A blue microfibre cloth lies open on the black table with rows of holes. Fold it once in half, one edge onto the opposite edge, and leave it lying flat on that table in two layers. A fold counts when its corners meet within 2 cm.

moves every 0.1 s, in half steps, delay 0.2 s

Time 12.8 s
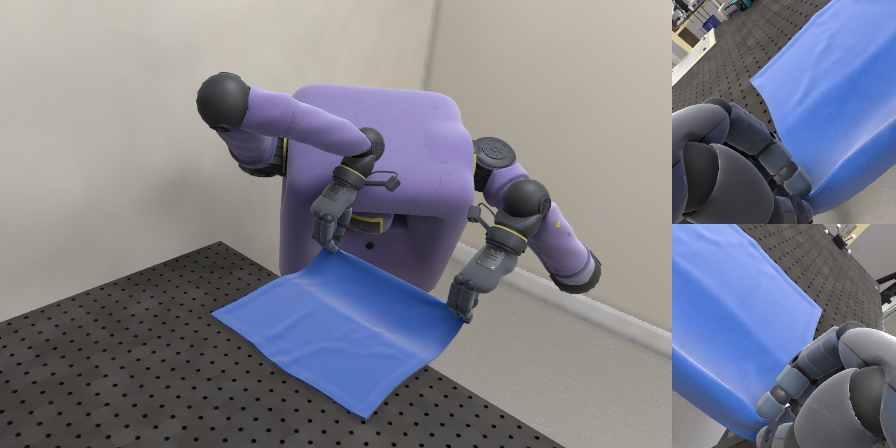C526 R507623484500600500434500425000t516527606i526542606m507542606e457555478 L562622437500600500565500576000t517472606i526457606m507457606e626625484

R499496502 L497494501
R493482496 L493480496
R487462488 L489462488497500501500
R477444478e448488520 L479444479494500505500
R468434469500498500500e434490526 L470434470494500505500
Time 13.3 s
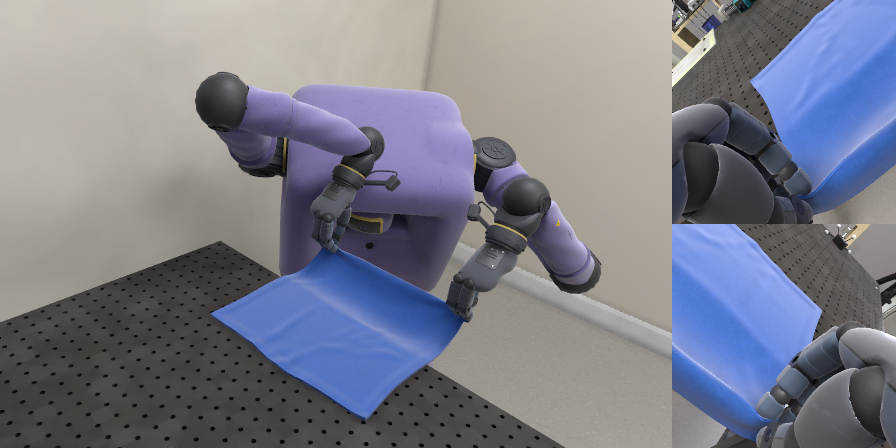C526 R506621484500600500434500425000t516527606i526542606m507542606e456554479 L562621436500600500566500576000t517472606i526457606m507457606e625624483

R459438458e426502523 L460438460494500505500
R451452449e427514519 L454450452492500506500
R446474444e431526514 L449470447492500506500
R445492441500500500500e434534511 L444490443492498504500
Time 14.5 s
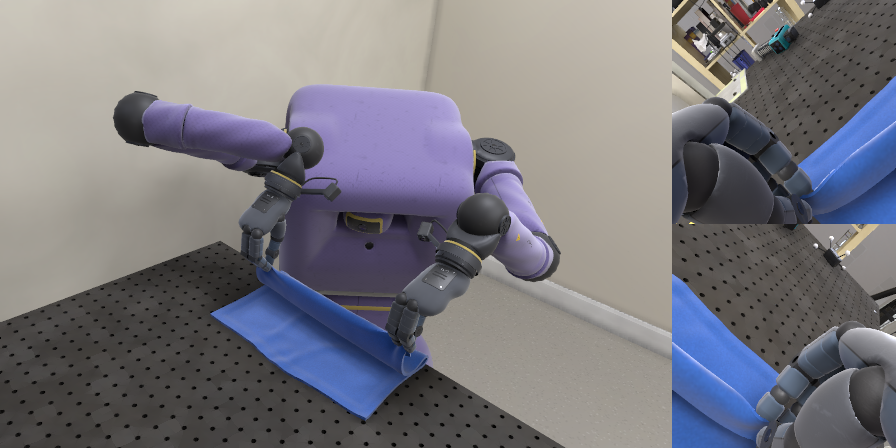C526 R477617451500600501436501423000t516527606i526542606m507542606e419569488 L533616405489599487564517575000t517471606i526457606m507457606e598614473

R490510486 L489510488497500501500
hold
Lt501482494
hold
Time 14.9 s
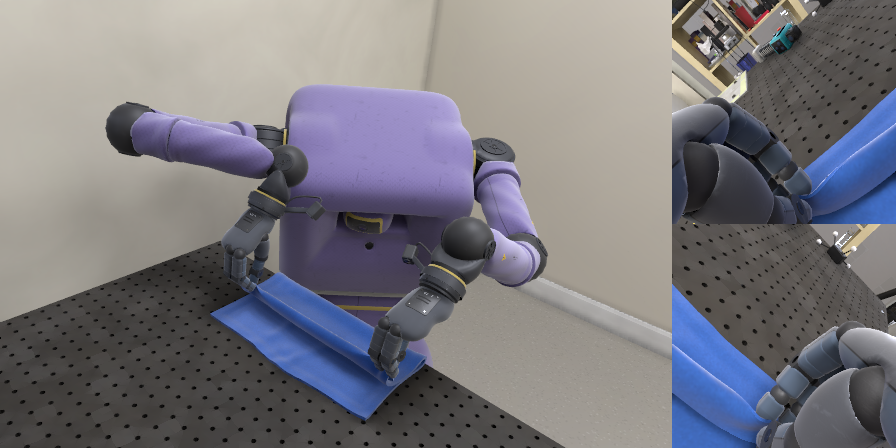C526 R472622446500600500436500423000t516527606i526542606m507542606e415573489 L528621399487598485564520575000t517471606i526457606m507457606e593614473

hold
R496502499 L502504501
R494508494 L500508500
R492510491 L501510498
R492508491m500496498 L501510498
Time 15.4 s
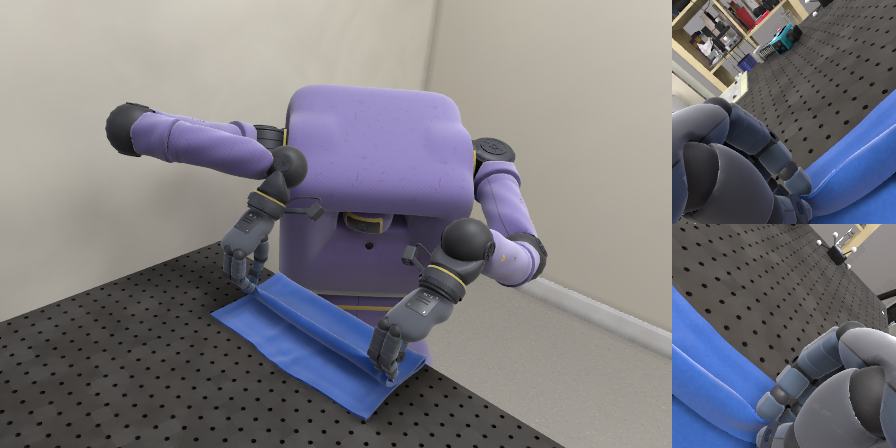C526 R472623445500600500436500423000t516527606i526542606m507542606e415573489 L528622399487598484563520575000t517471606i526457606m507457606e593615473

R495504496t501510497i500499498m500502500 Lt501489496i500502497m500499499
Rt501497499i500513501m500514501 L501500503t500503499i500488500m500489500
Rt500488500i500518501m500518501 Lt500513499i500480500m500480500
Rt500485500i500521500m500516500 Lt499516500i500479500
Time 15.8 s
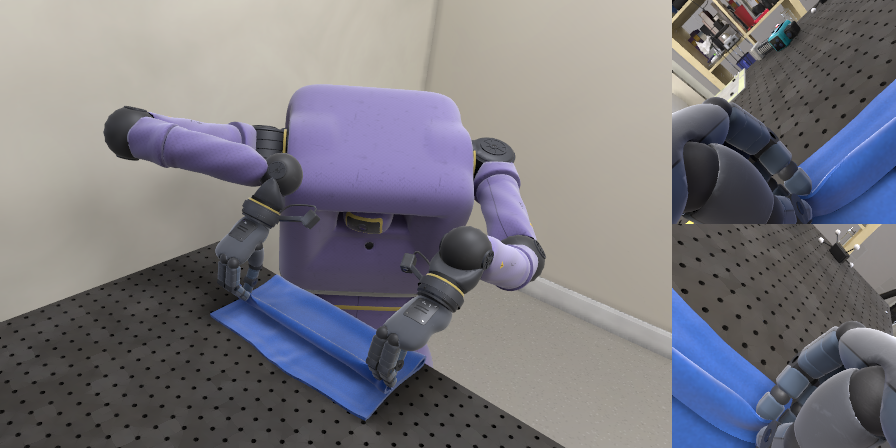C526 R470625443500600500436500423000t516527606i526543606m507543606e414575489 L528624398487598485563520575000t517471606i526457606m507457606e593616474

Rt500489500m500513500 Li500486500m500487500
Ri500507500 Lt500505500i500494500
Li500498500
hold
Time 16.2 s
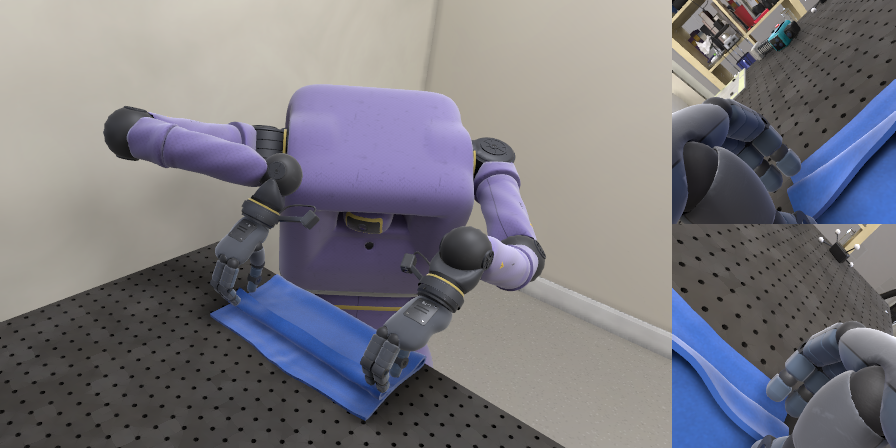C526 R470625443500600500436500423031t517516606i526563606m507563606e414575489 L528624398487598484563520575032t517484606i526436607m507436607e593616474

hold
R500494500t500496500i500504500m500504500 L501496503t500504500i500496500m500496500
R498484499e504490501 L500484500
R496472499 L496470499t500504500
R494458498 L498452499
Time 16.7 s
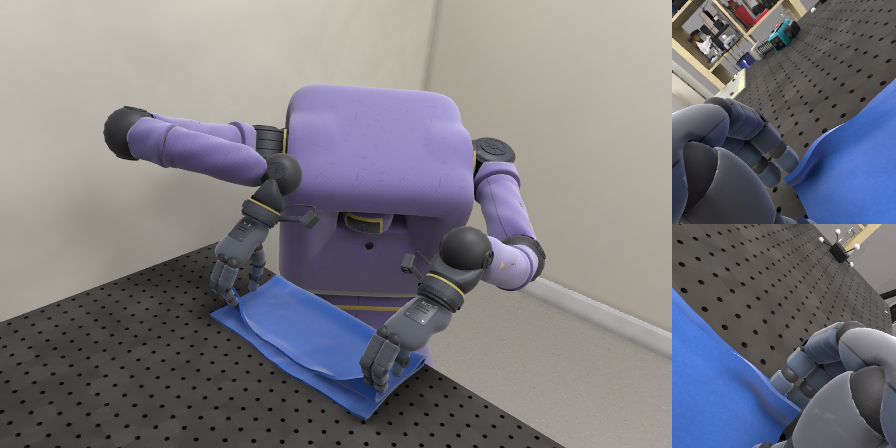C526 R470625443500600500436500423036t517514605i526566607m507566607e414575489 L528624398487598485563520575036t517486606i526434607m507434607e593616474

R490446499i500501500m500501500 L504440499
R481428509 L521422506
R473418519 L538414520
R462422534 L555420532
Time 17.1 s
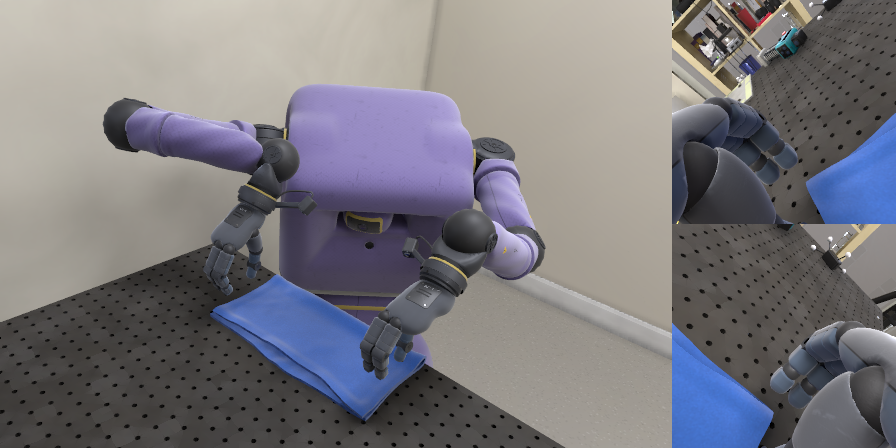C526 R468617442500600500436500423043t517511605i526569607m507569607e413571492 L528615398487598485564520574043t517489606i526430606m507430606e591609473

R456430547 L569434540
R451442556 L579448548e568500504
R450454560e462506555 L581458550499500502500e570504509
R454466555 L571468543
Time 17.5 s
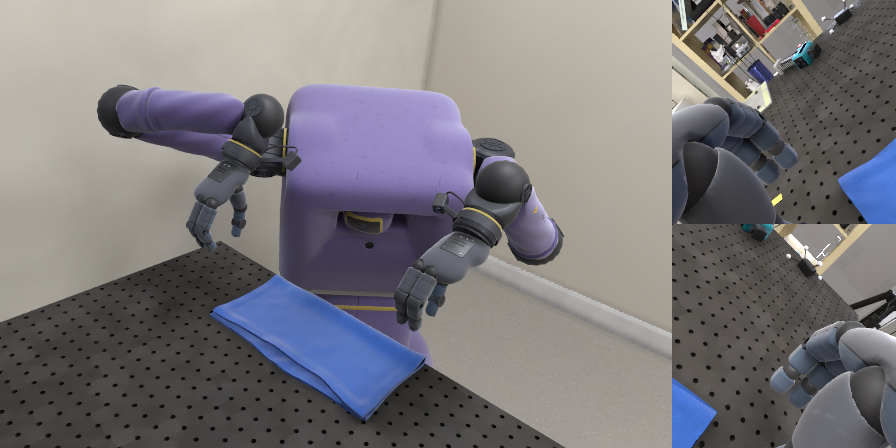C526 R460601449500600500436500423043t517511605i526570607m507570607e407568501 L539599404487598484563521575043t517489606i526430606m507430606e599604472

R465476546 L555478534
R480488525 L532490518
hold
hold
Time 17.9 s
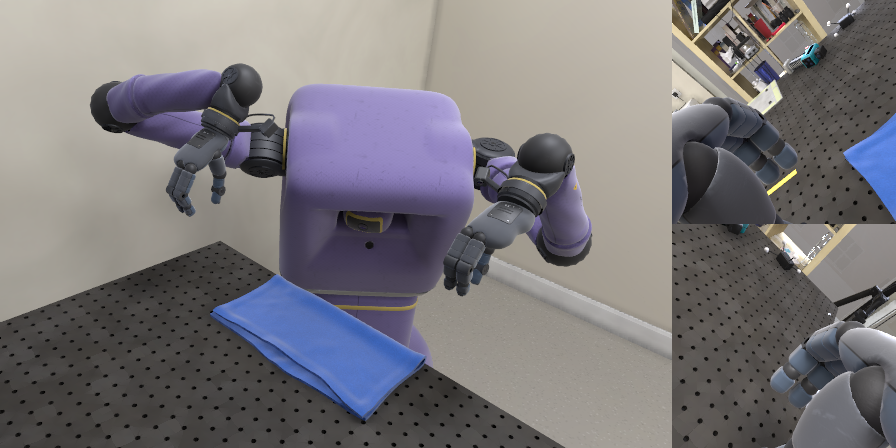C526 R450593461500600500436500423043t517511605i526570607m507570607e400571512 L554592413486598483563522574043t517489606i526430606m507430607e612605474

hold
hold
hold
hold
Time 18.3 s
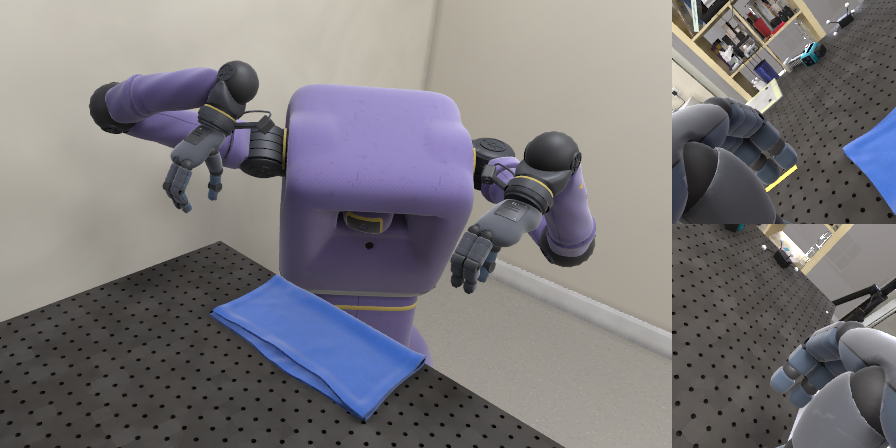C526 R449593461500600500436500423043t517511605i526570607m507570607e399571513 L555592413486598484563521575043t517489606i526430606m507430607e613605475

hold
hold
hold
hold
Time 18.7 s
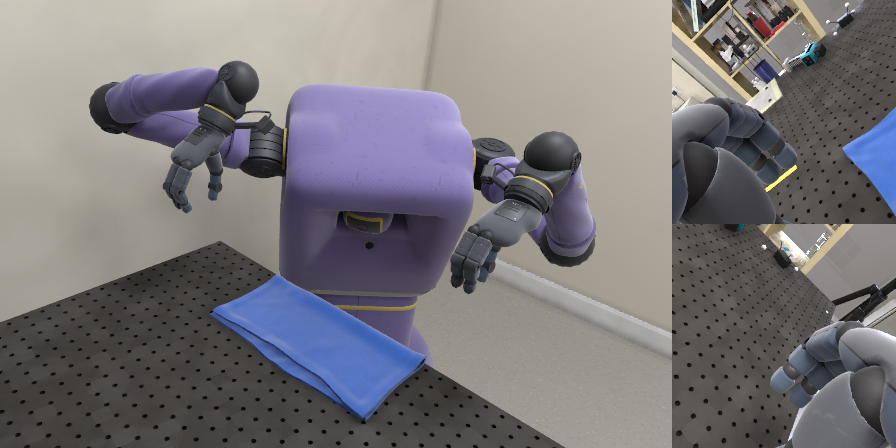C526 R449593461500600500436500424043t517511605i526570607m507570607e399571513 L555592413486598484563521575043t517489606i526430606m507430606e613605475

hold
hold
hold
hold
L501498503
done
